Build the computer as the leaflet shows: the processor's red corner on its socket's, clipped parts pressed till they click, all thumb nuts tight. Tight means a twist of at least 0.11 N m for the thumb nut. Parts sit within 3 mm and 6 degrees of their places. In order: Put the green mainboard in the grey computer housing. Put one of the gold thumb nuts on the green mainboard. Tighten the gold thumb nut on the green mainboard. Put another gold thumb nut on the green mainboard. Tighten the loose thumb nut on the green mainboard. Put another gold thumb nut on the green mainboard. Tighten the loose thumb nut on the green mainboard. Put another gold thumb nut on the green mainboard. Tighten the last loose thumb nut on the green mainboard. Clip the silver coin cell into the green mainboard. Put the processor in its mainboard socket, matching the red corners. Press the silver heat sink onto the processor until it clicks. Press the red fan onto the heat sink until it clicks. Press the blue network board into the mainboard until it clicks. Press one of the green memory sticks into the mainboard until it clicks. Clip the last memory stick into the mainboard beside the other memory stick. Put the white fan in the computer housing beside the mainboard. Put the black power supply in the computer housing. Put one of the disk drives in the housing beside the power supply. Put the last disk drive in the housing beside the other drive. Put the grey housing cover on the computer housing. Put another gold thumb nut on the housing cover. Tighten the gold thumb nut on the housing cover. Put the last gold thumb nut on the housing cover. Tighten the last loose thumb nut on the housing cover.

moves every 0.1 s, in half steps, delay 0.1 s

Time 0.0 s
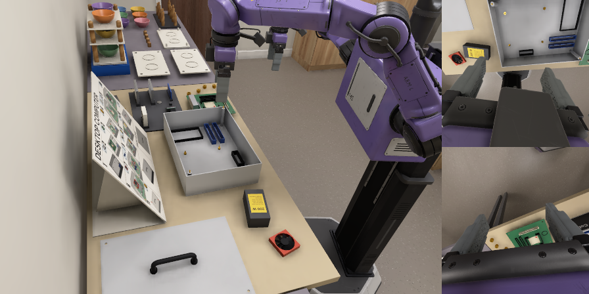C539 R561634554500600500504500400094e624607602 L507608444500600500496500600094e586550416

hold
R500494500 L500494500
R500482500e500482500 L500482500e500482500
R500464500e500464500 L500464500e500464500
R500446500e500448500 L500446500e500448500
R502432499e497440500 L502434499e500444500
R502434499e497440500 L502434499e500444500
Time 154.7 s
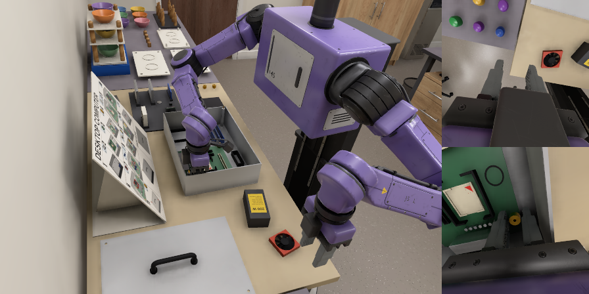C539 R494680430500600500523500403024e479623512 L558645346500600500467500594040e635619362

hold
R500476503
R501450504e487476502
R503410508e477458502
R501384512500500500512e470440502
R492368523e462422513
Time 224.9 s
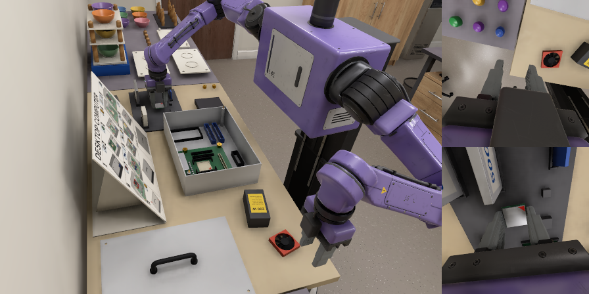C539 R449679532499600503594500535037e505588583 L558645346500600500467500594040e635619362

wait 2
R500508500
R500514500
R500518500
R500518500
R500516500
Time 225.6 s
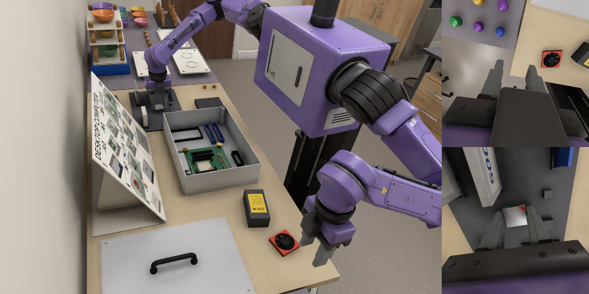C539 R449681532499600503594500535037e504589583 L558645346500600500467500594040e635619362

R502514499
R500510500
hold
R500502500
hold
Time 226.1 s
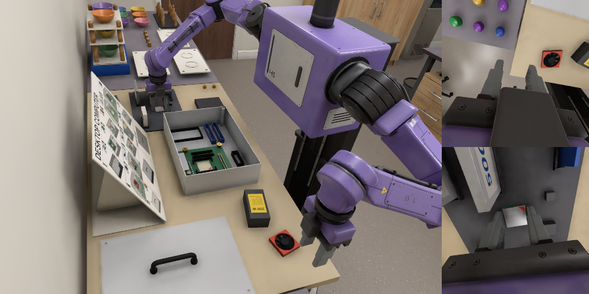C539 R449683532499600503594500535037e504590583 L558645346500600500467500594040e635619362

hold
R500502500500500500515
hold
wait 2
R500492500
R500480500
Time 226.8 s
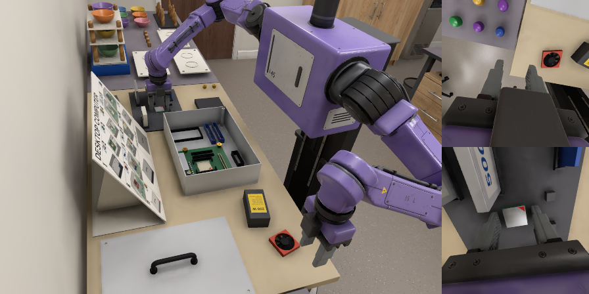C539 R449683532499600503594500535052e504590583 L558645346500600500467500594040e635619362

R500470500500486500500
R500466500500464500500
R500468500499432498500
R498470501499402498500
R500472500498382497500
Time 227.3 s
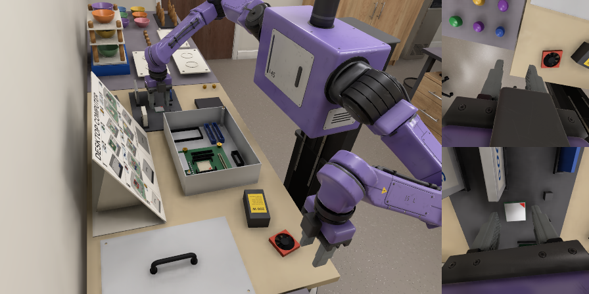C539 R449677532499600503583500555052e506587584 L558645346500600500467500594040e635619362

R499472498498372497500
R500478500498370497500
R500486500499368498500
R500494500499376498500
R500498500499392498500
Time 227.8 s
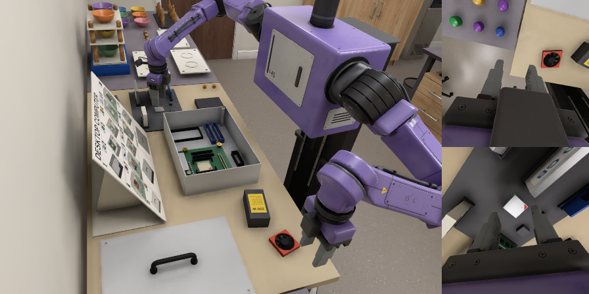C539 R449673532499600500509500600052e507585584 L558645346500600500467500594040e635619362

R500500500499422498500
R500500500499454498500
hold
hold
hold
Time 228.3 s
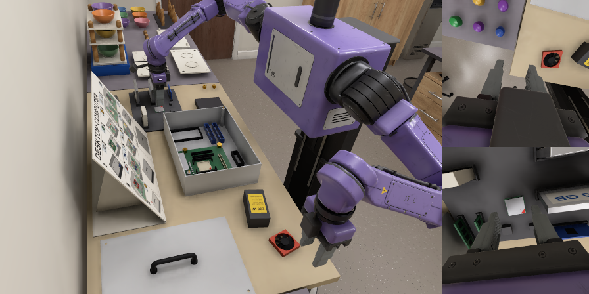C539 R449673532500600500466500594052e507586584 L558645346500600500467500594040e635619362

hold
R500524500
R502546499
R503554500502498499500
R500542500
R500528500
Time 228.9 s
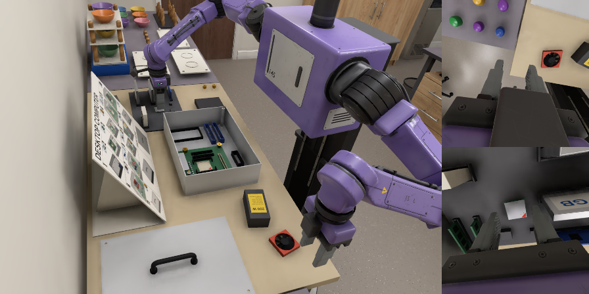C539 R450679532501600500465500594052e505588583 L558645346500600500467500594040e635619362

R500520500
R501514502
hold
hold
hold
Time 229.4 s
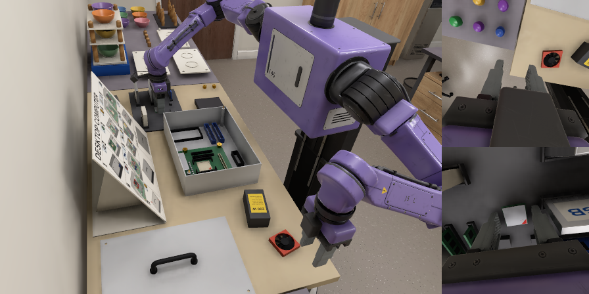C539 R450683532501600500465500594052e504589583 L558645346500600500467500594040e635619362

hold
R500500500498500501497
R500500500498500501496
R500500500500500500497
hold
R500498500500500500497
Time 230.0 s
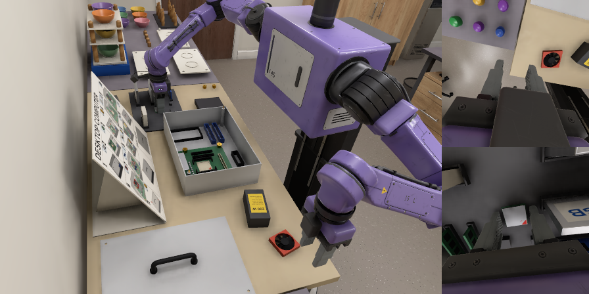C539 R450683532500600500465500594046e504589583 L558645346500600500467500594040e635619362

hold
R500500500500500500497
R500500500
R500500500500500500497
hold
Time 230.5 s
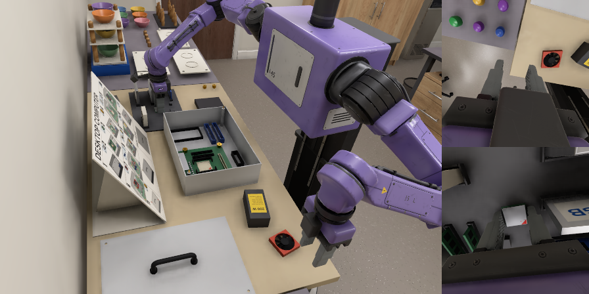C539 R450683532500600500465500594037e504589583 L558645346500600500467500594040e635619362

R500500500500500500497
hold
R500500500500500500497
hold
hold
R500500500500500500496
R500500500500500500508
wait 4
R500478500
R500456500
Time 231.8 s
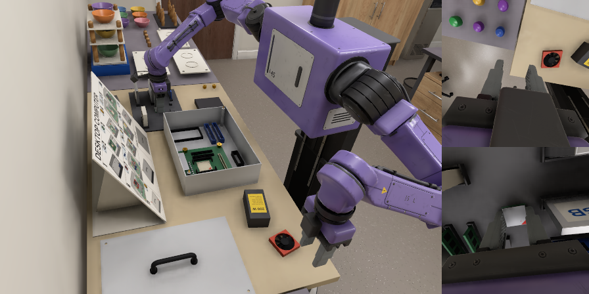C539 R449683532500600500465500594034e504589583 L558645346500600500467500594040e635619362

R500440500
R502440499
R502458499
hold
hold
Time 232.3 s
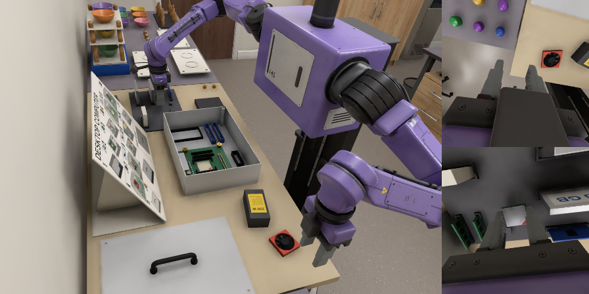C539 R450672532500600500465500594034e507585585 L558645346500600500467500594040e635619362

hold
hold
R502476496500502500500
R508454487501506502500
R520430463501528502500
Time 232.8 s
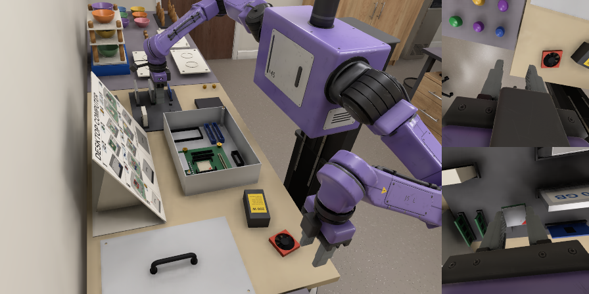C539 R450669532500600500466500594034e508585585 L558645346500600500467500594040e635619362

R539422435500552500500
R554428407500578500500
R563446393500592497500
R564464387500600497500
R565478389500604497500
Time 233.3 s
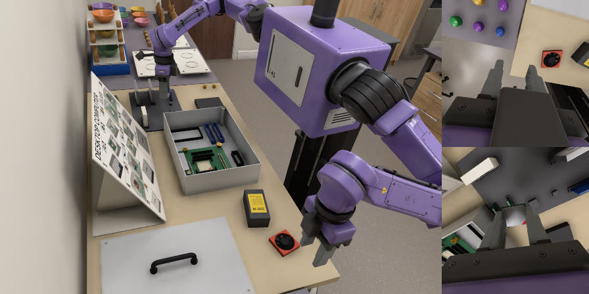C539 R460656514500600500515500599034e505586583 L558645346500600500467500594040e635619362

R565488389500604500500e443548459
R567494387500604500500e436554450
R569498384500604500500
R569498381500604500500
R573500376500594500500
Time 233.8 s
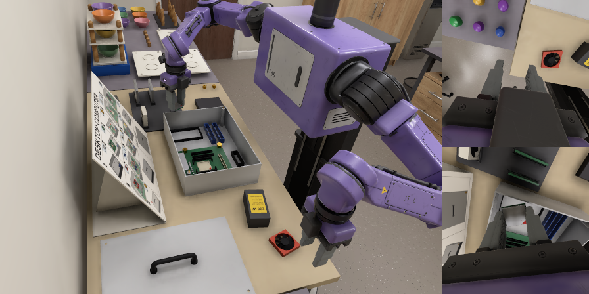C539 R473655491500600500577500564034e492596573 L558645346500600500467500594040e635619362

R574502374500580500500e420552393
R575508372500554500500e425552379
R575514372e434552368
R574526374e447550363
R572540378e463550364
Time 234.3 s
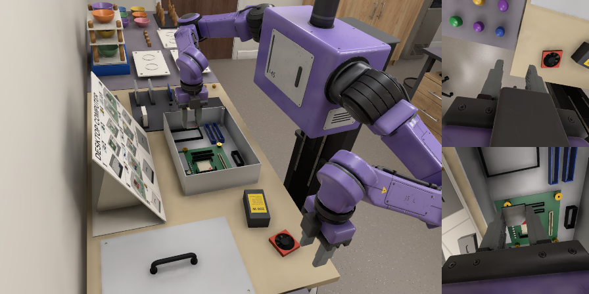C539 R488657466500600501595500531034e477607548 L558645346500600500467500594040e635619362

R563564393e485558380
R554582411e502564404
R537584441e514560441
R521572468e519548472
R507548490
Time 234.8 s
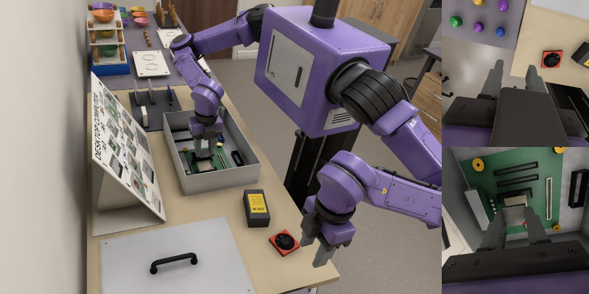C539 R499671449500600501595500531034e476618529 L558645346500600500467500594040e635619362

hold
R498510501
hold
hold
hold
R500518500
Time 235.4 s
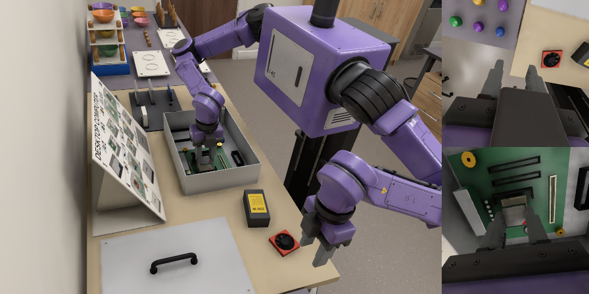C539 R499674448500600500595500531034e477620529 L558645346500600500467500594040e635619362

R501532502
R501534502
R500522500
R500510500
R500504500
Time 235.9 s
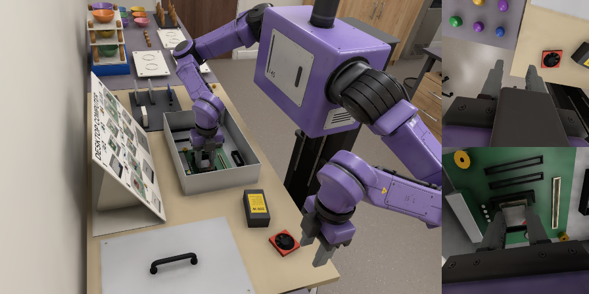C539 R499679448500600500595500531034e478621529 L558645346500600500467500594040e635619362

hold
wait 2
R500502500
R500506500
R500510500
hold
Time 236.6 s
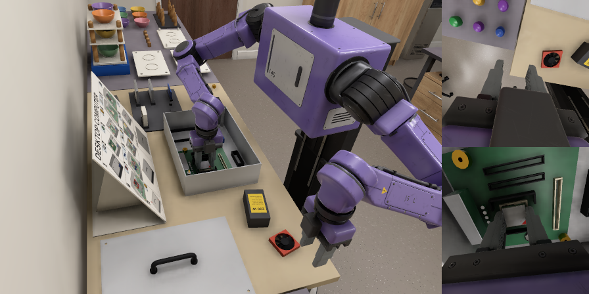C539 R499680448500600500595500531034e479622529 L558645346500600500467500594040e635619362

hold
R501504502
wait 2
R501504502500500500514
R501504502500500500507
hold
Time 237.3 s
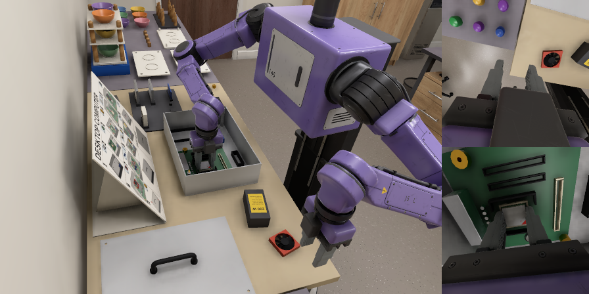C539 R499681448500600500595500531048e479622530 L558645346500600500467500594040e635619362

hold
hold
R500500500500500500497
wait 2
R497480502e497496502
R493456507e490482507
R480426524e483462525
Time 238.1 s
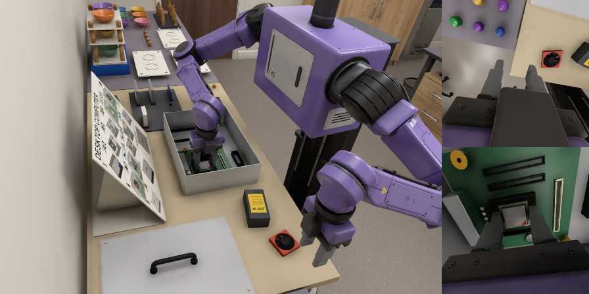C539 R499678449500600500595500531041e478621530 L558645346500600500467500594040e635619362

R466410545e481446546
R447414570502498499500e489440577
R431426589502496499500e503440599
R422448604e521448614
R417464610502496499500e534450619
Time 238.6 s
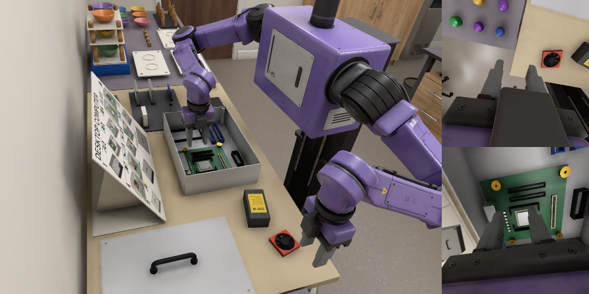C539 R488663462500600500595500533041e477610545 L558645346500600500467500594040e635619362

R415478614502496499500e545454613
R413488615500496500500e553450610
R410494615500496500500e556452598
R406498612501494502500e555456583
R404500609e551462567
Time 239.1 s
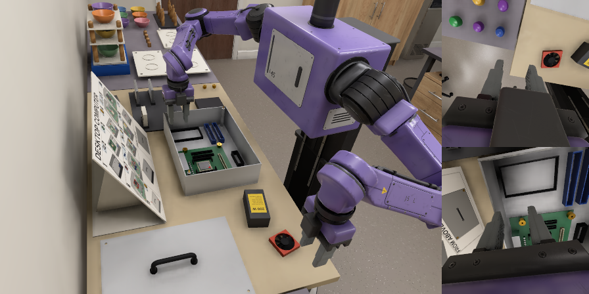C539 R470660485500600499594500535041e487601567 L558645346500600500467500594040e635619362

R399500606501494502539
R395500601
R392498596500494500500
R387498589
R385500586500494500500
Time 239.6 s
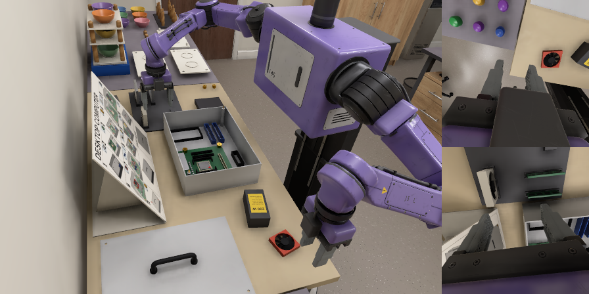C539 R449660505500600500592500539080e494595575 L558645346500600500467500594040e635619362

R382500583
R381500581501496502500e489510488
R381502581501496502500e479518478
R381506581501496502500
R381512581501496502500
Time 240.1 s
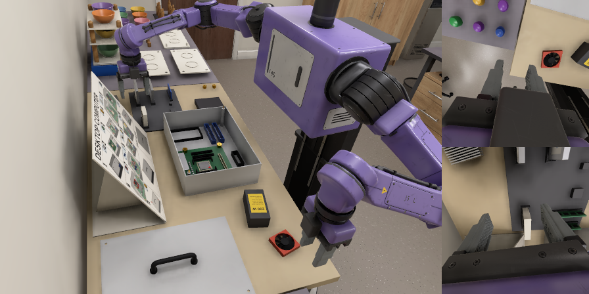C539 R425660522501600500591499542080e491596572 L558645346500600500467500594040e635619362

R381516578501496502500
R386528575501496502500
R396540568e456530433
R424548552e465530441
R453548531
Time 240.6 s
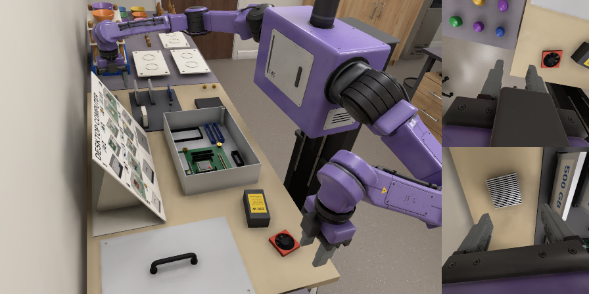C539 R403666537501600500590499544080e482601560 L558645346500600500467500594040e635619362

R478536514
hold
hold
R500502500501498502500
hold
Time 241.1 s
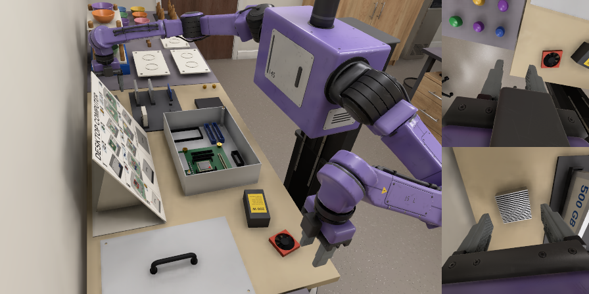C539 R400670539500600500590500544080e481603557 L558645346500600500467500594040e635619362

hold
hold
R499524498
R499548496500498500500
R499562496
R498558497
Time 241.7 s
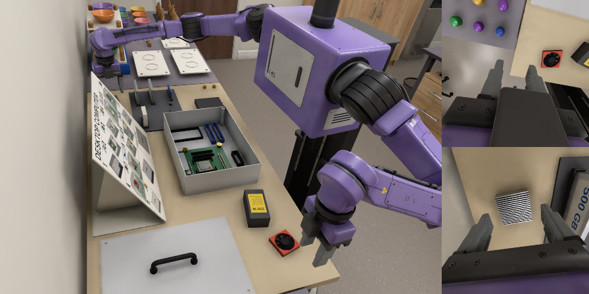C539 R400674538500600500589500545080e480605555 L558645346500600500467500594040e635619362

R500546500
R500534500
R500520500
R500510500
hold
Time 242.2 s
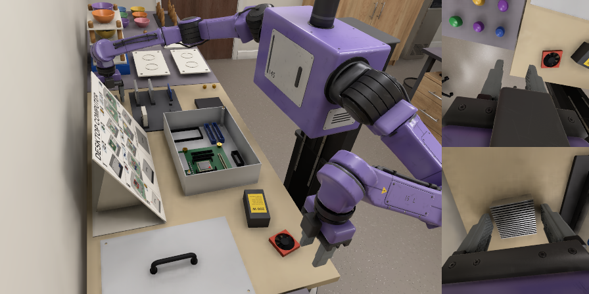C539 R400683538500600500589500546080e479607553 L558645346500600500467500594040e635619362

hold
hold
R500500500500500500460
R500500500500498500460
R500500500500498500460
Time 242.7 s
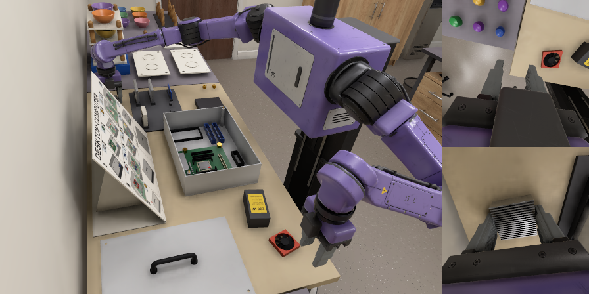C539 R399683538500600500589500546059e479607553 L558645346500600500467500594040e635619362

R500500500500500500490
R500500500500500500490
R500500500500500500490
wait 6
R500478500e506498508
R500456500
R500440500
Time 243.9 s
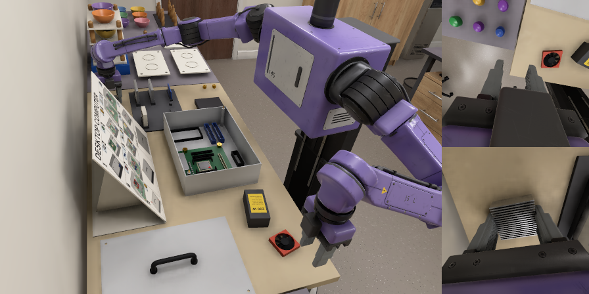C539 R399682538500600500589500546059e480607554 L558645346500600500467500594040e635619362

R500438500
R502456499
hold
hold
hold
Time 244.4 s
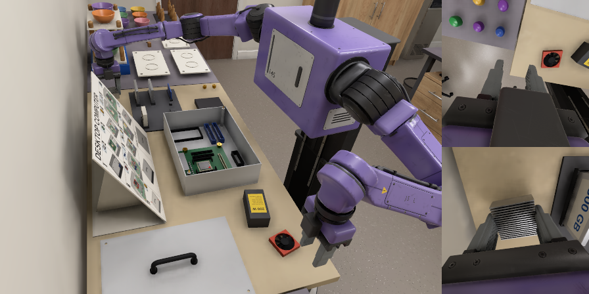C539 R400672538500600500589500546059e480604556 L558645346500600500467500594040e635619362

R510482493
R522464479
R547450456
R572450433500502500500e532482551
R593458413
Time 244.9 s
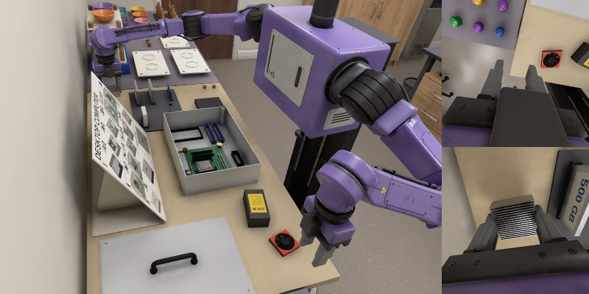C539 R404667534499600501589500546059e483601562 L558645346500600500467500594040e635619362

R601466404499502498500
R605472399499502498500
R605478397
R603480393499502498500e505496506
R598482390e495506494
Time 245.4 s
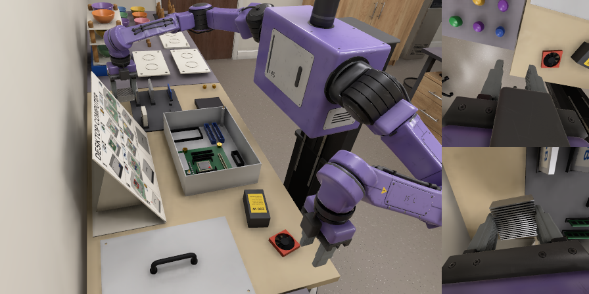C539 R424661515499600500589501545059e488598569 L558645346500600500467500594040e635619362

R590482383499504498500e485514479
R582482379e473518463
R572480371
R564480367499502498500
R557480365
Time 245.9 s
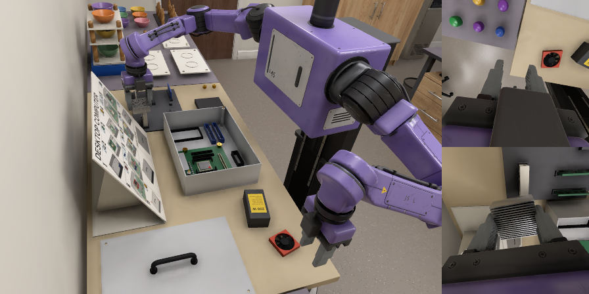C539 R441657491499600500590501543059e483601561 L558645346500600500467500594040e635619362

R552480364499502498500e450518408
R549480366500502500500e453516401
R545482371e458512397
R537486394500502500500e468506415
R529488420
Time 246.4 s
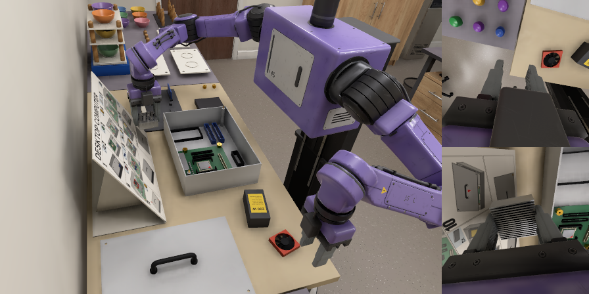C539 R451654464500600500591500542059e474603542 L558645346500600500467500594040e635619362

R516492454
hold
hold
hold
hold
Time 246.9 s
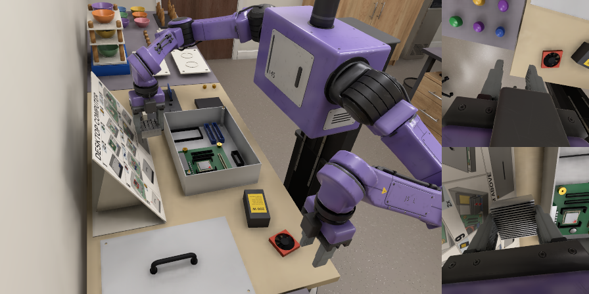C539 R454652456500600500591500541059e472603537 L558645346500600500467500594040e635619362

hold
B496500498
B484500492
B468500485
B454501477
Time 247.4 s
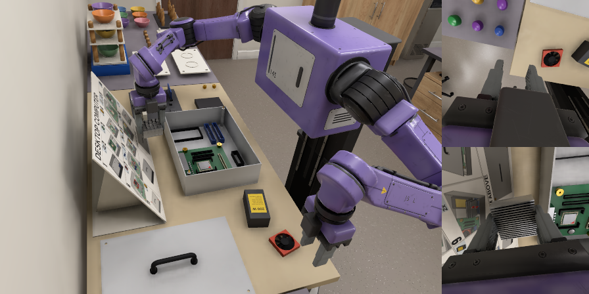C539 R458653459501600501592499540059e479603542 L560646348501600500469500595040e639619364

B446501473
L505496504 B446501473
B454501479
B468501484
L494504495
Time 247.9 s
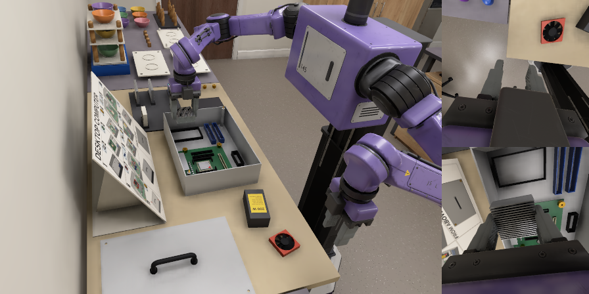C539 R482652479499600500595501532059e507603558 L574645360499600500476500597040e652619368

hold
hold
hold
hold
R506496501
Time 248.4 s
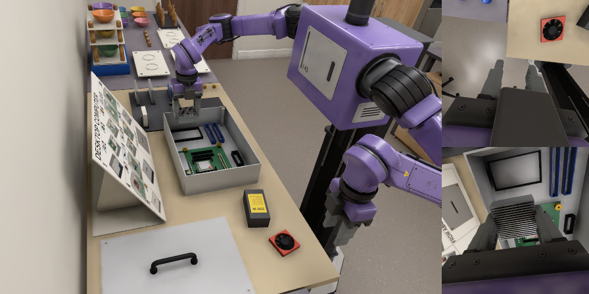C539 R481653479500600500595500532059e508603559 L574645360500600500476500597040e652619368

hold
hold
hold
hold
hold
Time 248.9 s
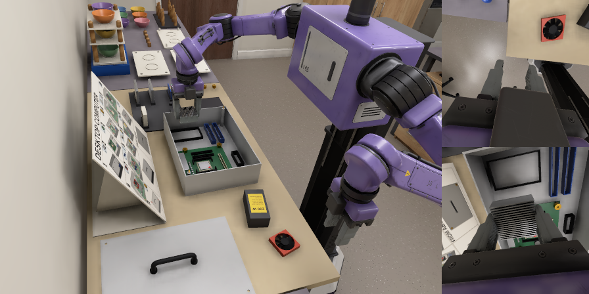C539 R482653479500600500595500532059e508603558 L574645360500600500476500597040e653619368

R509508486
R518520467
R532536442
R542548422e491530437
R552556408500502500500e494538423
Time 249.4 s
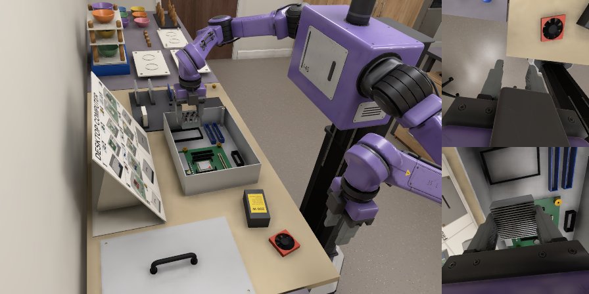C539 R486657472500600500595500532059e506605553 L574645360500600500476500597040e653619368

R556560403e498542415
R554560404e503542416
R552558408498502501500
R544548424
R533534444
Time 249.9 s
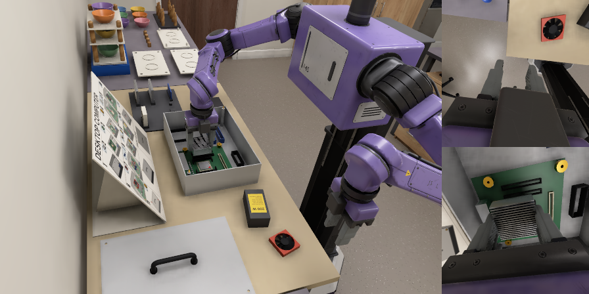C539 R495668454500600501595499531059e507612539 L574645360500600500476500597040e653619368

R521520468
R509508486
hold
hold
hold
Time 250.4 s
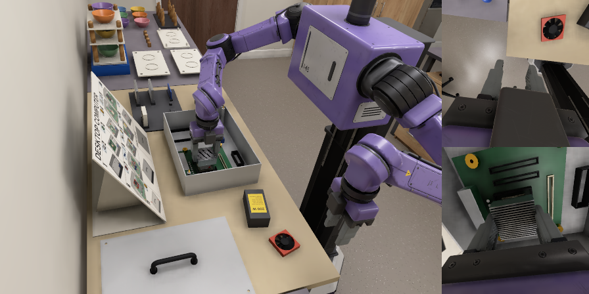C539 R499672449500600500595500530059e507614532 L574645360500600500476500597040e653619368

R500516500
R500532500e509520499
R501534502
hold
R502508499
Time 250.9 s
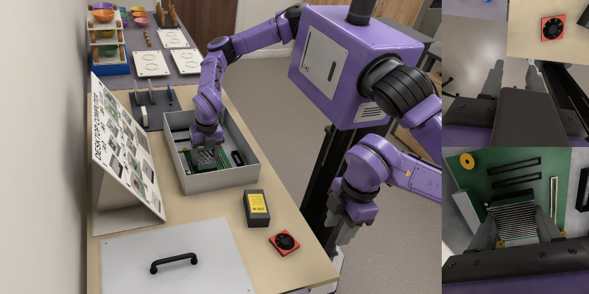C539 R499676449500600500595500530059e508617532 L574645360500600500476500597040e653619368

hold
hold
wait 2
R500500503
R500502503
R500510503
